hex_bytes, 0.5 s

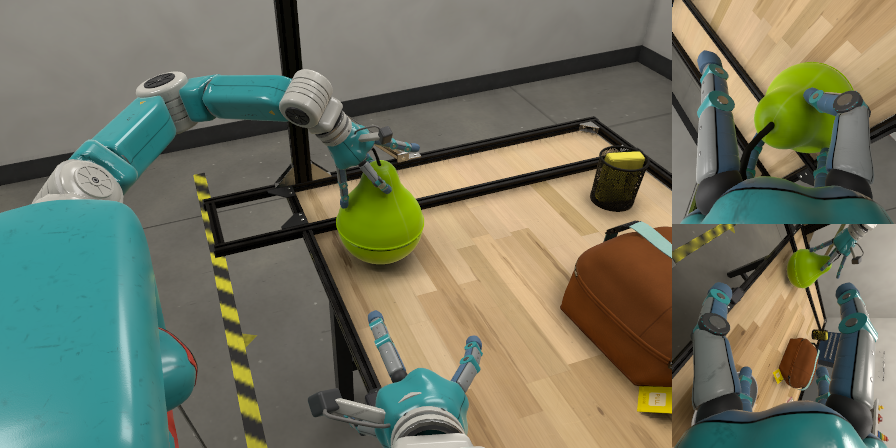R 54 506 368, 0 53 85, 88 -41 25, 126, tips 0 -73 123, 72 0 123, 0 72 123, -72 0 123. L 50 605 878, 55 82 15, 26 0 -97, 60, tips 0 36 123, 81 0 120, 0 -37 123, -81 0 120. Camera 780, -3 63 78, 100 5 0

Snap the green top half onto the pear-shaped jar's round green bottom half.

8068037FD8008008000008008008008008008008008008008008008007C780A851800800800A54800800800800800800800800800800800800
